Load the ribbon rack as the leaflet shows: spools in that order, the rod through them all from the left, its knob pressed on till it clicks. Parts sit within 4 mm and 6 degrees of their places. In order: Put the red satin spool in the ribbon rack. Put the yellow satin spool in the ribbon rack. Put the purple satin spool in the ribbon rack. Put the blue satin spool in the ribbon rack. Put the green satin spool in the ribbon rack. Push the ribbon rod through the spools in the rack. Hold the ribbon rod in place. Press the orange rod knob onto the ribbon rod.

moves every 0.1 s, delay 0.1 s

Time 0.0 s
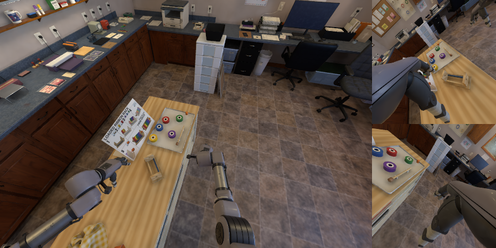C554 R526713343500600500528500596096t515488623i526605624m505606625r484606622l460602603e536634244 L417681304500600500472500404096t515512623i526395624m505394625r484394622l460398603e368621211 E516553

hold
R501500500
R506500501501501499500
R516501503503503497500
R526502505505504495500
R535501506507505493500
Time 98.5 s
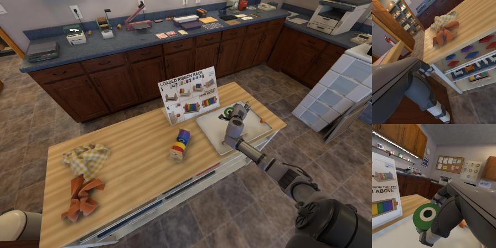C552 R568661399500576564558447562064t516493622i523574626m505571627r480645597l456622586e599638284 L391682199500600500567500426096t515512623i526395624m505394625r484394622l460398603e443622108 E458552

R475495487498487488500
R475498486499487487500
R475499485499487487500
R474499485499486487500
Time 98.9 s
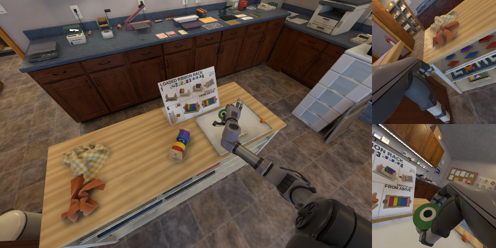C552 R557659393503578563533440572064t516493622i523574626m505571627r480645597l456622586e598641281 L391682199500600500567500426096t515512623i526395624m505394625r484394622l460398603e443622108 E458552

R475500485498487487500
R478499486498487488500
R477499485498487488500i499493499
R476500484499487487500i499492499
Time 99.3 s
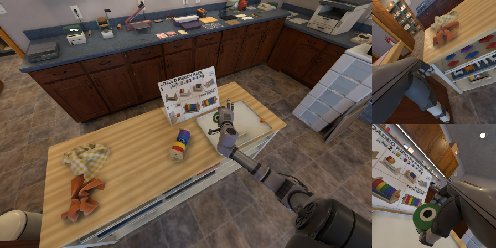C552 R547659387506578562505438578064t516493622i523574626m505571627r480645597l456622586e596644277 L391682199500600500567500426096t515512623i526395624m505394625r484394622l460398603e443622108 E458552

R475500484499487487500
R476499484498487488500i499492499
R476499485498487488500
R476500486498487487500
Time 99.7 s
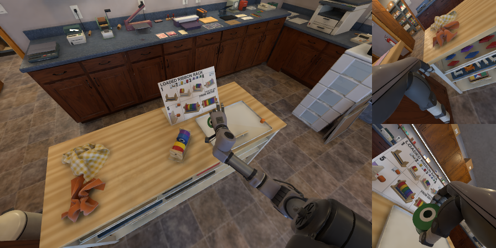C552 R536659380510578562478441578064t516493622i523572626m505570627r480645597l456622586e592648272 L391682199500600500567500426096t515512623i526395624m505394625r484394622l460398603e443622108 E458552

R475499485498487487500
R474498485499487488500
R475499485499487488500
R477499486498487487500
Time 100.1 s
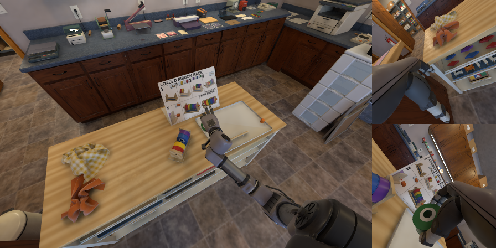C552 R526658374513577562455448573063t516493622i523572626m505570627r480645597l456622586e584652267 L391682199500600500567500426096t515512623i526395624m505394625r484394622l460398603e443622108 E458552

R477499485498487487500
R476499485498487487500
R476499485498487487500
R477500486498487487500
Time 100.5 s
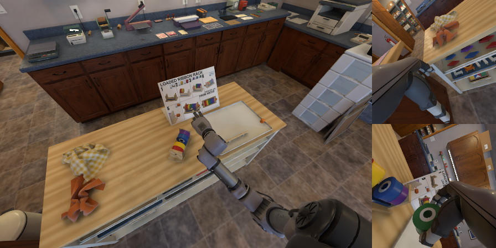C552 R514658366516576563430463561063t516493622i523572626m505570627r480645597l456622586e573656262 L391682199500600500567500426096t515512623i526395624m505394625r484394622l460398603e443622108 E458552

R477500486499487487500
R475499485499487487500
R474498484498487487500
R476498485498487487500
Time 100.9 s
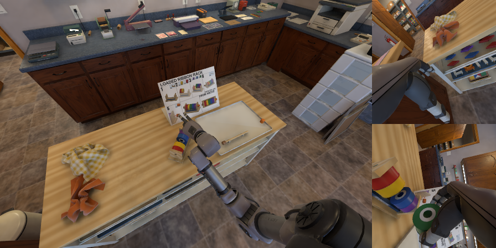C552 R505658361518574565415478548063t516493622i523572626m505570627r480645597l456622586e559658258 L391682199500600500567500426096t515512623i526395624m505394625r484394622l460398603e443622108 E458552

R477499487498488487500
R477502489498489488500
R479505493499490490500
R483507497499492493500
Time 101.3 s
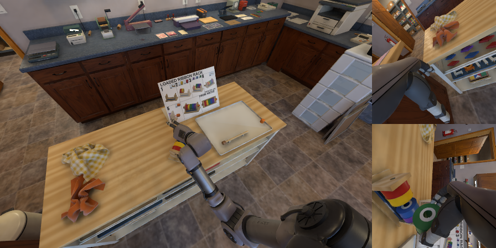C552 R493658354520571567405498530064t516493622i523572626m505570627r480645597l456622586e544657255 L391682199500600500567500426096t515512623i526395624m505394625r484394622l460398603e443622108 E458552

R486511501499494494500
R488512503499496496500
R491509503500497498500
R495505501500498499500
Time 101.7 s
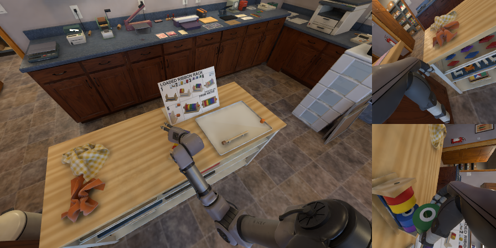C552 R487662355520571568403507522064t516493622i523572626m505570627r480645597l456622586e538656255 L391682199500600500567500426096t515512623i526395624m505394625r484394622l460398603e443622108 E458552

R498503500
hold
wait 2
R500500500
R499501500
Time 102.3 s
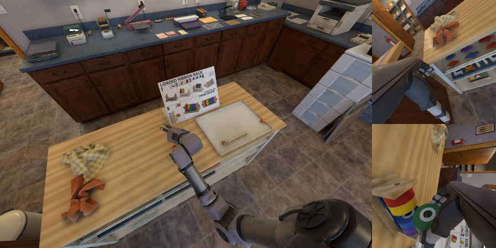C552 R487663355519570568402507521064t516493622i523572626m505570627r480645597l456622586e537656255 L391682199500600500567500426096t515512623i526395624m505394625r484394622l460398603e443622108 E458552

R499502500501500499500
R499503500
R499503499
R500503499501500500500
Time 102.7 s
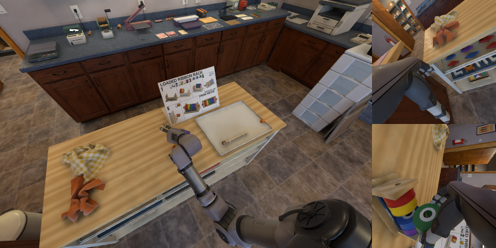C552 R486664355520570569402508521064t516493622i523572626m505570627r480645597l456622586e537656255 L391682199500600500567500426096t515512623i526395624m505394625r484394622l460398603e443622108 E458552

R499504500
R499505500
R499505500
R499505500
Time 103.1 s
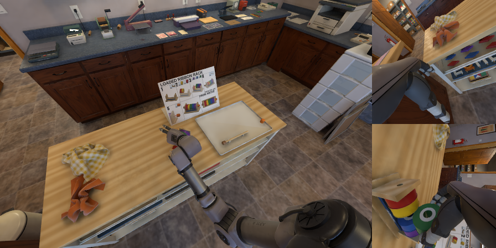C552 R486666355520569570402508521064t516493622i523572626m505570627r480645597l456622586e537656254 L391682199500600500567500426096t515512623i526395624m505394625r484394622l460398603e443622108 E458552

R499504500
R500505501
R500505501
R500505500
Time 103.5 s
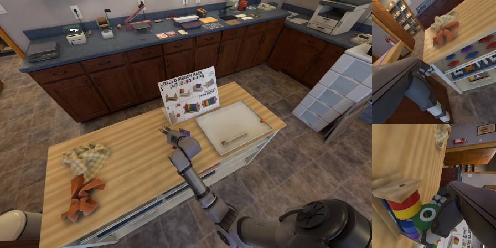C552 R486668355520569570402508521064t516493622i523572626m505570627r480645597l456622586e537656253 L391682199500600500567500426096t515512623i526395624m505394625r484394622l460398603e443622108 E458552

R500505500
R500505500
R500504500
R500504500
